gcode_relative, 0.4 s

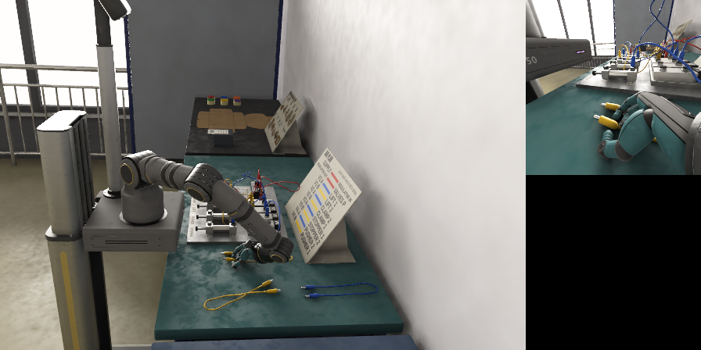R 347 -67 0, -74 2 -68, 2 100 0, 13, tips 14 21 90, 14 58 92, 6 36 62. Base. Camera 308 -1295 832, 9 92 -39, 100 -8 6

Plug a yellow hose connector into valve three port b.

G91 G1 X0.0 Y0.0 Z0.0 A0.0 B0.0 C0.0 S10.4
M100 (thumb) -0.4 3.7 -0.3
M100 (index) 0.0 -3.8 0.4
M100 (middle) -1.0 0.0 0.8
